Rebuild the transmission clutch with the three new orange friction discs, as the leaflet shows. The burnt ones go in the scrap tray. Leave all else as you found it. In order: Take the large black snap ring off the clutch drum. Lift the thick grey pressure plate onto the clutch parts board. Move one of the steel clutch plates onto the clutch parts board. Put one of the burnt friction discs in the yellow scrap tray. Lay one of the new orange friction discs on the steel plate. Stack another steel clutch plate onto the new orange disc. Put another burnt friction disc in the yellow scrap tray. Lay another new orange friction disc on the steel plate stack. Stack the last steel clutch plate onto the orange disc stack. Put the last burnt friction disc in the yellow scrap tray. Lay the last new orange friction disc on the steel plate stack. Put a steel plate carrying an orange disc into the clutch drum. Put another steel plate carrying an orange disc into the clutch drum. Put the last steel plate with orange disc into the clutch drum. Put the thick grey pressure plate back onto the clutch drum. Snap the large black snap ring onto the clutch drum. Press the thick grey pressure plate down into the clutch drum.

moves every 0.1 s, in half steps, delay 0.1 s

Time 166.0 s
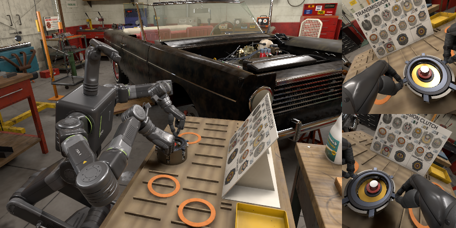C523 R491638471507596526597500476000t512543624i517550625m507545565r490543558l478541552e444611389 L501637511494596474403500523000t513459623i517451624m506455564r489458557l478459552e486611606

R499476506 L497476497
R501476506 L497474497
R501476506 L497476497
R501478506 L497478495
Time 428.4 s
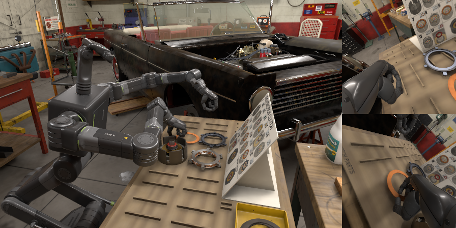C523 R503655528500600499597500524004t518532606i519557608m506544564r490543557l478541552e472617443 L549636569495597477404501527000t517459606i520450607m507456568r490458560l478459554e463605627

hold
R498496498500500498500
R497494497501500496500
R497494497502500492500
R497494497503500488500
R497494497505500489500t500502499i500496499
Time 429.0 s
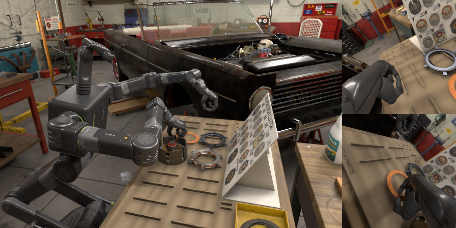C523 R503654528501600500597499524004t518532606i519557608m506544564r490543557l478541552e471617442 L549636569495597477404501527000t517459606i520450607m507456568r490458560l478459554e463605627

R496494499505500489500t500502499i500497500
R498498498500500502500t500504501i500499502m500499510r500498509l501498508
Rt500504501
Rt500504501i500500501
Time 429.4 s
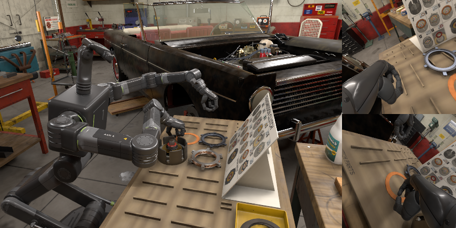C523 R503654527508600502597492524000t518535605i519551607m506543567r490542559l478541554e471617441 L549635569495597477404501527000t517459606i520450607m507456568r490458560l478459554e463605627

R498498500t500504500
Rt500504500
Rt500497500i499506500
Rt500491500i498511500
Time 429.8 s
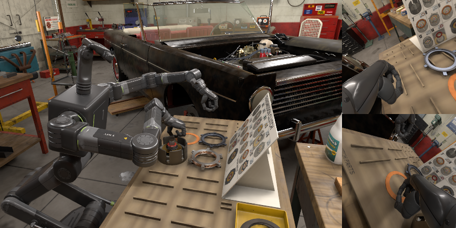C523 R503654528506600501597494525000t518540607i519552608m506543574r490541566l479539560e471617441 L549636569495597477404501527000t517459606i520450607m507456568r490458560l478459554e463605627

R498500498t500488500i498514499
R499502496500500502500t500491501i499510500
R499504496t500495500
R501504496500500502500
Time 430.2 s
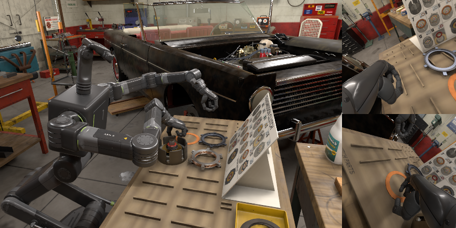C523 R503654527505600501597495525011t517529607i517566607m506543574r490541566l479539560e471617441 L549636569495597477404501527000t517459606i520450607m507456568r490458560l478459554e463605627

R498504498
R498504498
R498506498
R498508498
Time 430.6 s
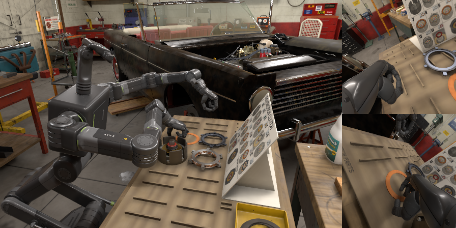C523 R503656527504600500597496525014t518527606i517567608m506543574r490541566l479539560e471617441 L549636569495597477404501527000t517459606i520450607m507456568r490458560l478459554e463605627

R498508498
R496506499
hold
R498500500
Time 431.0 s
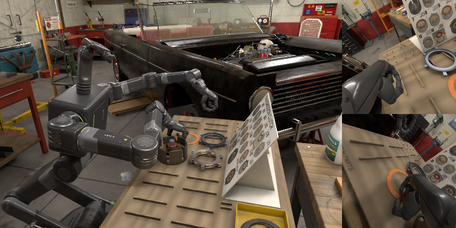C523 R503657527504600500597496525014t518527606i517567608m506543574r490541566l479539560e471618441 L549636569495597477404501527000t517459606i520450607m507456568r490458560l478459554e463605627

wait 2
Rt500501500i500499500
Rt500505500i500495500
hold
Ri500495500
Ri500495500
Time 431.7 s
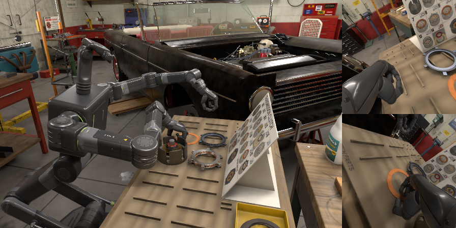C523 R503658527504600500597496525009t517530606i518564608m506543574r490541566l479539560e471618441 L549636569495597477404501527000t517459606i520450607m507456568r490458560l478459554e463605627

Rt500502500i500495500
Rt500502500i501495500
Rt500498500i501495500
Ri500495500
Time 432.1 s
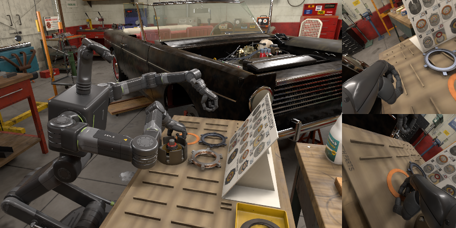C523 R503658527504600500597496525004t517532606i518558608m506543574r490541566l479539560e471619441 L549636569495597477404501527000t517459606i520450607m507456568r490458560l478459554e463605627

Rt500501500i500498499l500500499
Rt501505499i501497498m500500497r500500497l500500498
Rl500500497
Ri501496497m500500497r500500497
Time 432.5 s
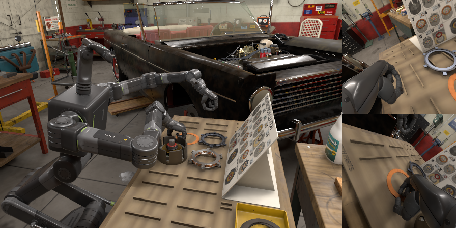C523 R503658527504600500597496525003t517532607i519557609m506543573r490541564l479540559e471618441 L549635569495597477404501527000t517459606i520450607m507456568r490458560l478459554e463605627

Rt500503498i500496497m500500497r500500497l501500498
Rm500500497l501500498
Rm500500497r500500497l500500498
hold
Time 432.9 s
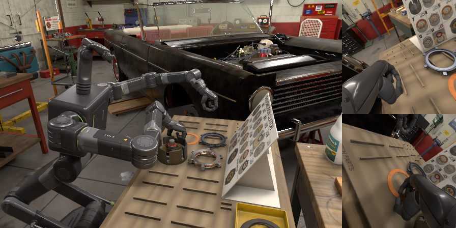C523 R503658527504600500597496525003t518533607i518558608m506543569r490541561l479540556e471618441 L549636569495597477404501527000t517459606i520450607m507456568r490458560l478459554e463605627

Rm500500497r500501497l500500498
hold
R497498497
Rm500501499r499501499l500501499
R494498499
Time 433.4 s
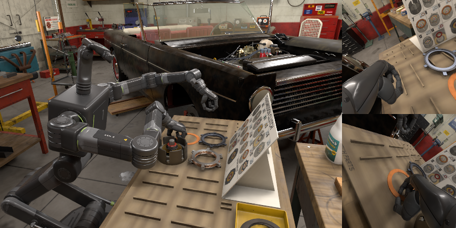C523 R503658527504600500597496525003t518533607i518558608m507543565r491541558l479540553e471619441 L549636569495597477404501527000t517459606i520450607m507456568r490458560l478459554e463605627

R492496500
R487496503
R483496504
R478496505
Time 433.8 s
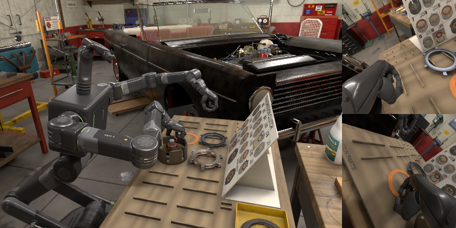C523 R502658527504600500597496525003t518533607i518558608m507544565r490542557l478541553e471618441 L549636569495597477404501527000t517459606i520450607m507456568r490458560l478459554e463605627

R474494506
R469496509
R467496509
R465498508
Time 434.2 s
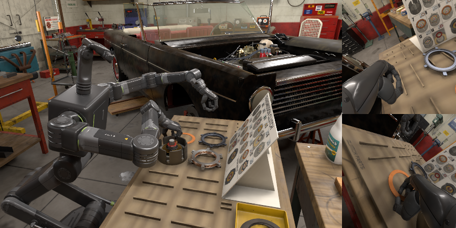C523 R497657529504600500597496525003t518533606i518558608m507544565r490542557l478541553e471618443 L549635569495597477404501527000t517459606i520450607m507456568r490458560l478459554e463604627

R466498506
R466498506
R465498508
R465498508
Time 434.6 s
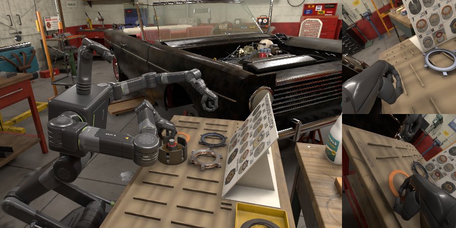C523 R490657531504600501597496524003t518533606i518558608m507544565r490542557l478541553e472619445 L549636569495597477404501527000t517459606i520450607m507456568r490458560l478459554e463605627

R465498508
R468498507e503490513
R468498507e505478513
R468496507
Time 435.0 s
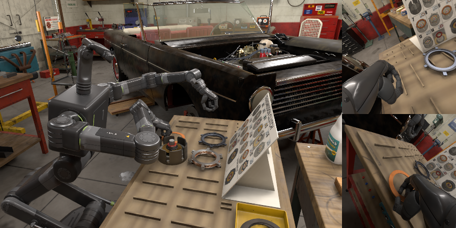C523 R484657533504600501597496524003t518533606i518558608m507544565r490542557l478541553e472618448 L549635569495597477404501527000t517459606i520450607m507456568r490458560l478459554e463604627

R470498507
R474498506500500502500e503490515
R478498505t498502498l500501499e503482513
R485498505e504478509
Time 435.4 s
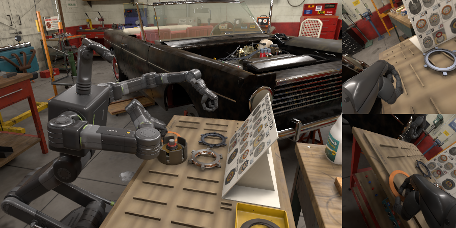C523 R478657534504600500597496524003t518533607i518558608m507544565r490542557l478541553e473615451 L549636569495597477404501527000t517459606i520450607m507456568r490458560l478459554e463605627

R489498502
hold
hold
hold
Rt499501499i501497499
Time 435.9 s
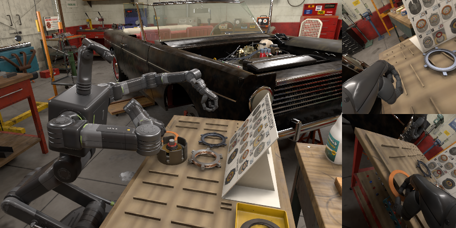C523 R476657535504600500597496525003t518533607i519558608m507544565r490542557l478542552e473613452 L549635569495597477404501527000t517459606i520450607m507456568r490458560l478459554e463605627

R498498500i500499500
Rt500499500i500501500
Rt500498500i500502500
Rt500497500i499503500
Rt500496501i499506500m500500502r500499502l500499501
Rt500497500i499506500m500499505r500499505l500500503
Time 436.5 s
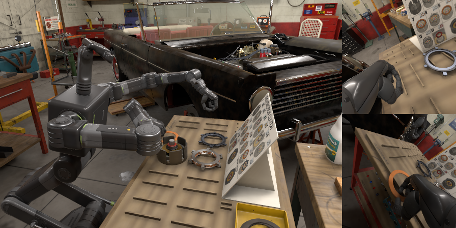C523 R476657535504600500597496525006t518531607i518560608m507544565r490542557l478542552e473613452 L549636569495597477404501527000t517459606i520450607m507456568r490458560l478459554e463605627

Rm500500506r500499504l501498505
Rm500500506l500499503
Rm500500504r500500502
Rm500500503r500500502l500500502
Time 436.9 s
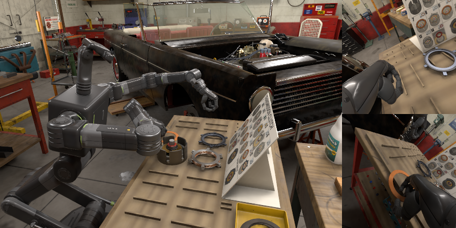C523 R476657535504600500597496525012t518528607i517566608m507544572r490541562l478540556e473613452 L549636569495597477404501527000t517459606i520450607m507456568r490458560l478459554e463605627

R497498497r500500502
R495500497r500500502
R495502497i500500499r500500502l501500501
R496504499
R498504500r500499501l500500501
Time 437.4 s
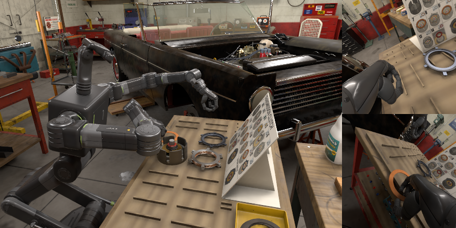C523 R476658535504600500597496525012t518528607i517566608m507544574r490541565l478540558e473613452 L549636569495597477404501527000t517459606i520450607m507456568r490458560l478459554e463605627

R498504500l500499501
R497504497
R497504497
R497504497
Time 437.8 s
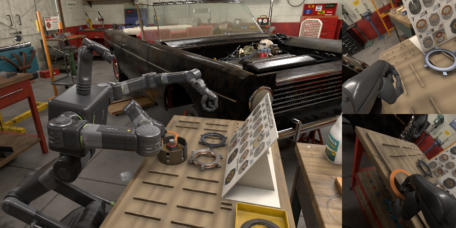C523 R476659535504600500597496525012t518528607i517566607m507544574r490540566l479539560e473613452 L549636569495597477404501527000t517459606i520450607m507456568r490458560l478459554e463605627

R497504497
R497504497500500500500i500499501
hold
hold
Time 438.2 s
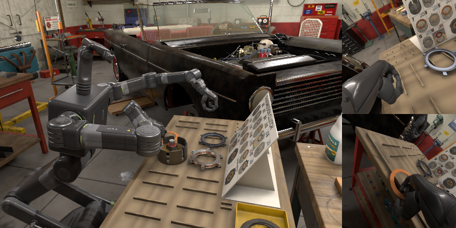C523 R476659535504600501597495524012t518528607i517566607m507544574r490540566l479539560e473613452 L549636569495597477404501527000t517459606i520450607m507456568r490458560l478459554e463605627

R495504497
Ri500499501
R493504496
R490504498
R490504498
R491504496
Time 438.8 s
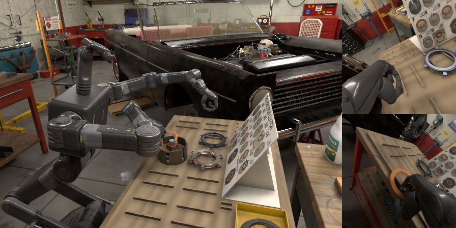C523 R475659535505600501597495524012t518528607i517566608m507544574r490540566l479539560e473614452 L549636569495597477404501527000t517459606i520450607m507456568r490458560l478459554e463605627

R493504496
hold
Ri501497499
Ri501496499
hold
Rt500505500i500498499
R496502499
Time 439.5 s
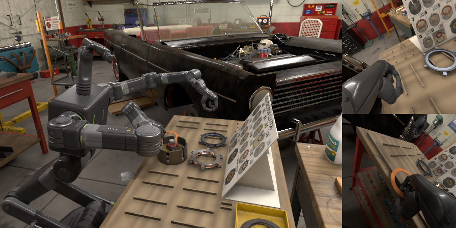C523 R475659535505600501597495524012t518528607i518567609m507544574r490540566l479539560e473614452 L549636569495597477404501527000t517459606i520450607m507456568r490458560l478459554e463605627

Ri500499499
R497502497
Ri500499500
Rt500501500i500499500
Rt500501500
Rt500502500
Ri500499500
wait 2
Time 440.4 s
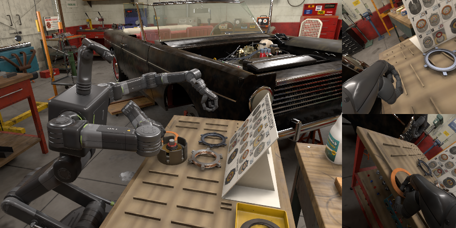C523 R474659535504600501597496525006t518535607i517568608m507544574r490540566l479539560e473614452 L549636569495597477404501527000t517459606i520450607m507456568r490458560l478459554e463605627

R498502498
Rt500496499i500499499
Rt500499499i501496499m500500498r500501498l500501499
Rt500501499i501496499m500500497r500500497l501500497
Rt500502499m500500497r500500497l501500497
Rm500500497r500500497l501501497
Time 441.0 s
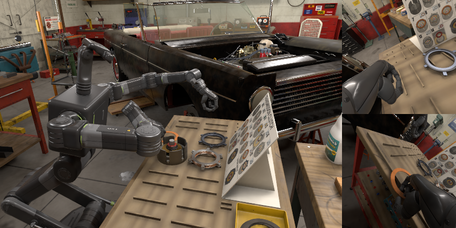C523 R475659535504600501597495524006t518534606i518566607m507544572r490540564l479539558e473614452 L549636569495597477404501527000t517459606i520450607m507456568r490458560l478459554e463605627

Rm500500497r500500497l500500498
Ri500497499m500500497r500500497l500500498
Rm500500497r500501497l500500498
Ri500496499m500500497l500501498
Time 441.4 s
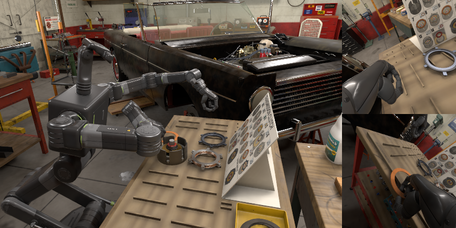C523 R475659535504600501597495524005t518535605i518566607m507544568r490540560l479539555e473614452 L549636569495597477404501527000t517459606i520450607m507456568r490458560l478459554e463605627

Rm500500497r500501498
Rr500501499l500501499
Rr500501499l500501499
Rr500501499
Rt500501500m500501500
hold
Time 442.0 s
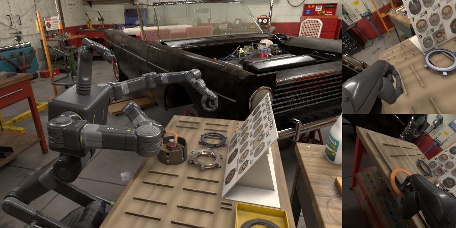C523 R475659535504600501597495524004t518536605i518565607m507545565r490542557l478541552e473614452 L549636569495597477404501527000t517459606i520450607m507456568r490458560l478459554e463605627

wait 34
R495502497500500498500
R493502496501500496500
R493502496502500492500
R493500496502500490500
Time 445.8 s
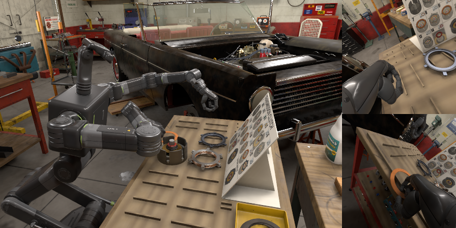C523 R475659535506600501597494524004t518536605i518564607m507545565r490542557l478541552e473614452 L549636569495597477404501527000t517459606i520450607m507456568r490458560l478459554e463605627

R492500498503500488500i500498500e501486504
R494498499503500486500t500501500
R494498499503500488500e503474507
R497500497502500492500t500500501i500499500m500499501r500500501l501500501
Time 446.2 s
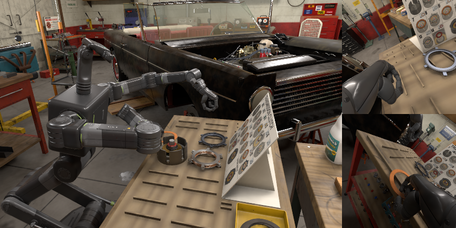C523 R474660535514599503596486524003t518536605i518563607m507545565r490542557l478541552e473612453 L549635569495597477404501527000t517459606i520450607m507456568r490458560l478459554e463604627

Rm500499502r500500502l501499502e502484502
Rm500499502
Rt500501499m500500502
Rr500499501
